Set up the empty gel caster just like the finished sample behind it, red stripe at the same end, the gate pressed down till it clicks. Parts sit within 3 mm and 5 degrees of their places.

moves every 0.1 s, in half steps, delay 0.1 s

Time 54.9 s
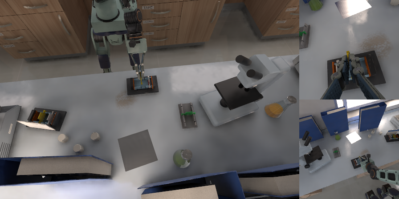C564 R485684379507574433401500489003e452555455

R502516501
R502510499
R502506499
hold
R499502502
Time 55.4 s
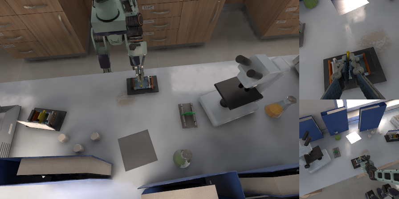C564 R485688379507574433401499490003e453556453

hold
hold
R501502498
R501506498
R501510498
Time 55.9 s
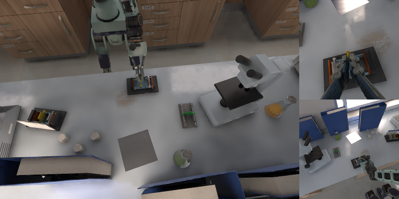C564 R485688379507574433401499490003e453556452

R501510498502500499500
R501510498
R499510498
R501510498
R501510498
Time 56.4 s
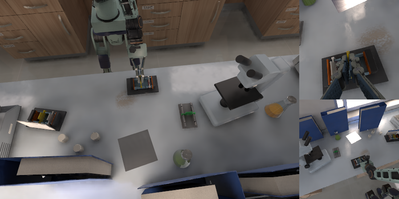C564 R485691378507574434401500490003e454558449

R500510500
R501510502
hold
R499504504
R497506503498500499500
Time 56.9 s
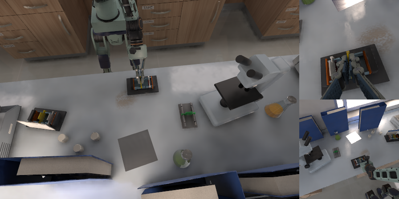C564 R485693378507574434401500490003e455559447

R497508503492500500500
R499508502486500498500
R501510502484500497500
R501510502488500498500
hold
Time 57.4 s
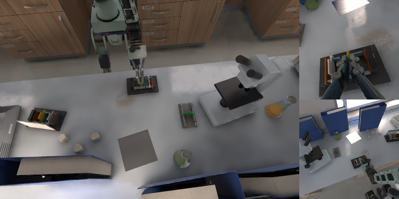C564 R485694379508566426401501490003e457562443

hold
R500500500500500500500
hold
hold
hold
hold
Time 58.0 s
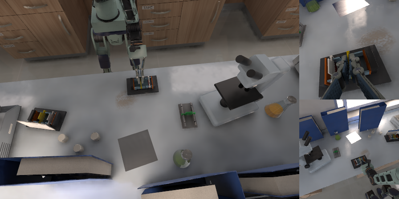C564 R485695379508565425401500490003e458563442

hold
R500500500500500500514
R500500500500500500508
hold
hold
R500498500
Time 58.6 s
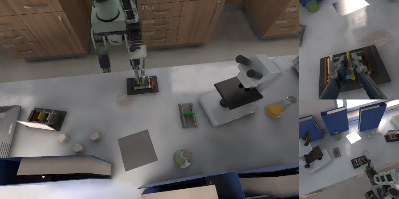C564 R485695379508565425401500490014e458563442

R499494504
R500486508
R498480512
R498474514
R497466518
